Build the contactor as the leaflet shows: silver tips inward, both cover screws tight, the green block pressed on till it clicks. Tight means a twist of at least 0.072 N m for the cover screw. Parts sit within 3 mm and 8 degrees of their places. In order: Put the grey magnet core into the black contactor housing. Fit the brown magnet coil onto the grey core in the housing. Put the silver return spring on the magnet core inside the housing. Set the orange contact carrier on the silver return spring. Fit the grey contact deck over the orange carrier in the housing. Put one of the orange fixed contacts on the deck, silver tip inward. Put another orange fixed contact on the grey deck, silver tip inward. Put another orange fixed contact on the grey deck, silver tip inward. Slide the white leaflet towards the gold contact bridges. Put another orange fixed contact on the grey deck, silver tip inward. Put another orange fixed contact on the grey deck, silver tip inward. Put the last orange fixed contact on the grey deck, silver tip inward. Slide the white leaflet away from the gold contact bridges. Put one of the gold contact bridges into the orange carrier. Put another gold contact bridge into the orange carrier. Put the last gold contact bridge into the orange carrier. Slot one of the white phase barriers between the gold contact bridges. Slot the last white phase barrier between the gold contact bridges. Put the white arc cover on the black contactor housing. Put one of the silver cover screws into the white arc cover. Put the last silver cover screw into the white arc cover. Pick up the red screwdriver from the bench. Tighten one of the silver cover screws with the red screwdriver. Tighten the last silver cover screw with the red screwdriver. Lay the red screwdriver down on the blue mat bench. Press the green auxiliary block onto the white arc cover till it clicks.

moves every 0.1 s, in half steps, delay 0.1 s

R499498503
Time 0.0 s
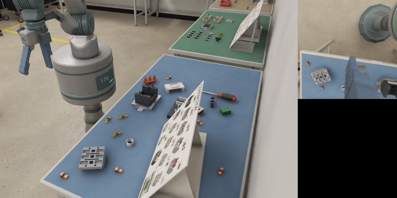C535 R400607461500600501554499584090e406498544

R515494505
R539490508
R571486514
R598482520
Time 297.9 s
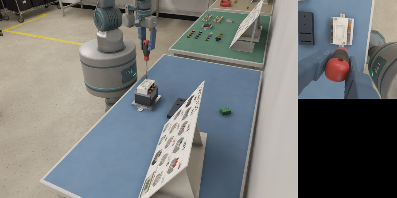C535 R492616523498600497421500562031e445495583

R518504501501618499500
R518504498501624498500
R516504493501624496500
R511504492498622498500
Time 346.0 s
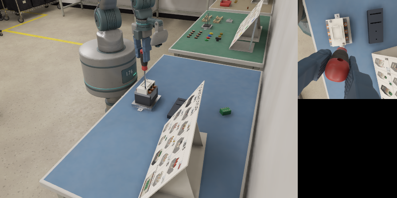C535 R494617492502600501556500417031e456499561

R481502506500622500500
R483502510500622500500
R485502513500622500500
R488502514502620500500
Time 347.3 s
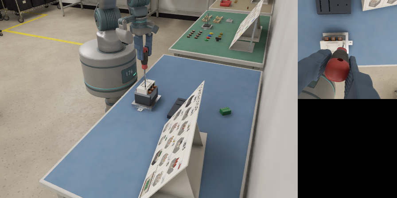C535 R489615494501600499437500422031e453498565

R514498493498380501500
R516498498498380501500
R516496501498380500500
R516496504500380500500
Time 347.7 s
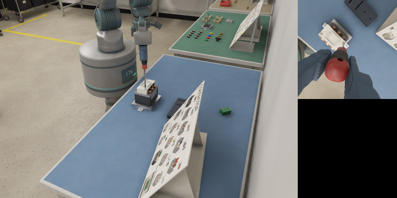C535 R492615492501600500516500401031e454499563

R516496508500378500500
R516498513500378500500
R513498516499380501500
R508498516498380501500
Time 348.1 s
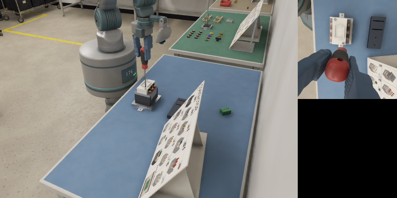C535 R495615492501600501579500438031e456499562

R505496519500378500500
R501496520500378502500
R498496520500380502500
R496498520499380502500
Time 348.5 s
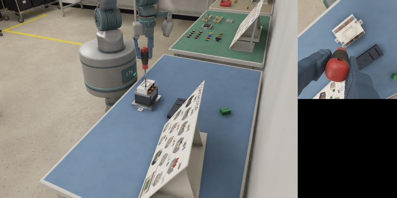C535 R497615496500600501596499529031e456499564

R492498518502378501500
R488498516502378501500
R485496513501380502500
R483496510498380501500
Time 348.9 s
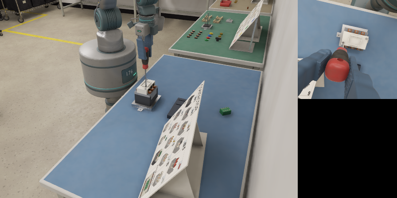C535 R495615499499600501540499591031e455498566

R483496506498378502500
R482498502498378502500
R484498500500386502500
R487498500499426502500
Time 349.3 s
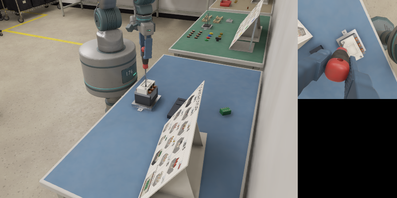C535 R492615500499600500457499590031e453497568

hold
hold
R501496504500500500500
R500496503
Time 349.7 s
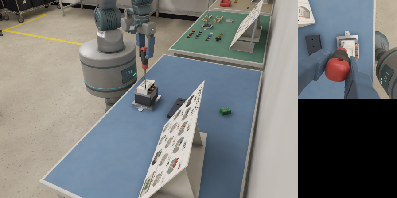C535 R491615499498600499431499572031e452497568

hold
R499498501
R499500501
R499506501
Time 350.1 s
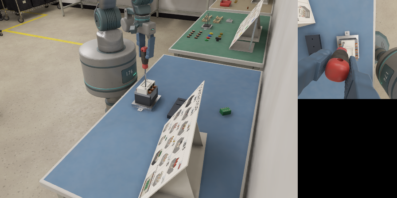C535 R491615499498600499430499572031e453497568

R497510503
R501510504499524499500
R509504506500570497500
R515500505500606497500
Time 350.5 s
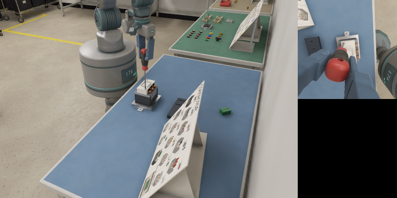C535 R491617499498600499434499576031e453497567

R516500501501620498500
R516500497501620496500
R513500496501622496500
R512500493500622496500
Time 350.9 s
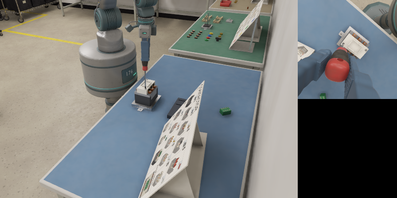C535 R494617499498600501518499598031e455498565

R508500491499622496500
R505500488499620498500
R502500487499622498500
R498500486498622499500
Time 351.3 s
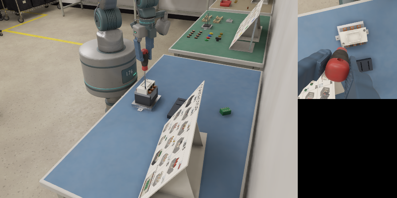C535 R496617497499600502580500560031e456499563

R495500487499622497500
R490500488500622498500
R490500488500622500500
R486500493500622500500
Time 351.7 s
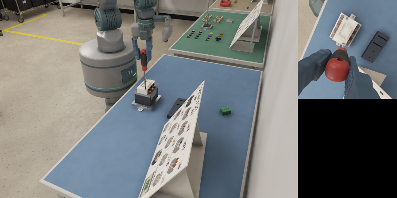C535 R495617493501600501595499468031e456499562

R484500494500620500500
R482500499500620500500
R483500501501622498500
R481500506502622501500
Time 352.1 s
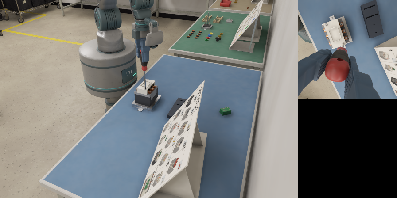C535 R493617492502600500538499408031e455499561

R483500510502622501500
R485500513502622500500
R486500516502622500500
R490500514502596499500
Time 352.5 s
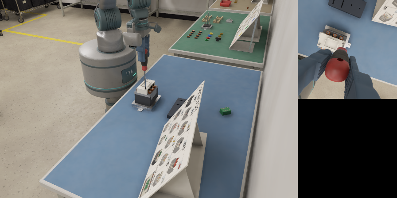C535 R490617493501600498464499407031e454498563

R494500509502550499500
hold
hold
hold
